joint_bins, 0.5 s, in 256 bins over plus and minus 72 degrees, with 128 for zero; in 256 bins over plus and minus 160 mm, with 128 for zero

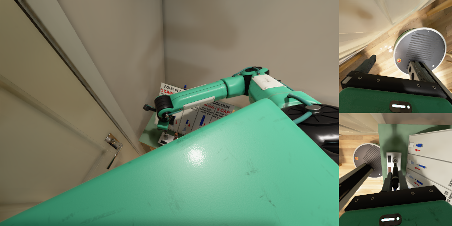R joints 49 41 -88 119 -129 83 -153, 395 -142 991, 0 0 -100, 79 -61 1, 17. L joints -36 24 -19 95 8 -53 25, 130 289 706, 0 0 -100, 0 -100 0, 110. Torso joints 899. Base. Head -26 60. Camera 112 -29 1673, 45 -22 -87, -43 -90 0

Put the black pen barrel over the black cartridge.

127 127 127 126 127 126 128 0 128 128 128 128 128 128 128 255 128 128 128 128 128 128
